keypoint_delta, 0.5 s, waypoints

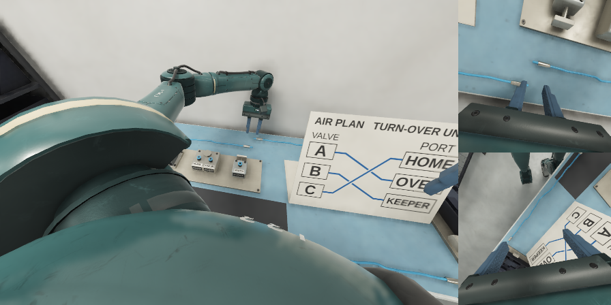R 358 210 74, 0 100 0, -67 0 74, 110. L 105 441 528, -7 98 -17, -98 -4 19, 32. Base. Head 48 48. Camera 501, 0 74 67, 100 0 0

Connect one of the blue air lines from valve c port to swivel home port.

R500500500 L509501485521506503516502560 B500500500
